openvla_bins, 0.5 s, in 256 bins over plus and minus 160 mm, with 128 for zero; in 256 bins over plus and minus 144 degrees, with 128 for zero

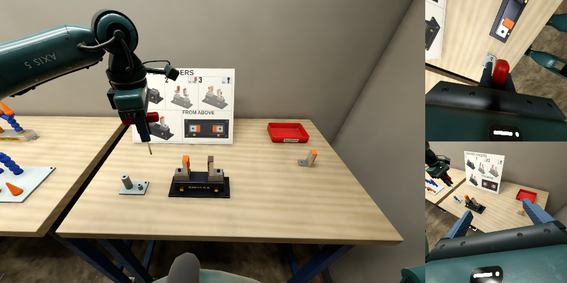R 304 -52 204, -46 -13 88, 82 -43 37, 110. L -162 -19 419, 0 77 63, 21 62 -76, 17. Base. Head -8 39. Camera 470, 0 -78 -63

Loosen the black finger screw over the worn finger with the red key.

128 128 128 128 128 128 255 195 126 126 128 169 161 1 128 128 128 128 128
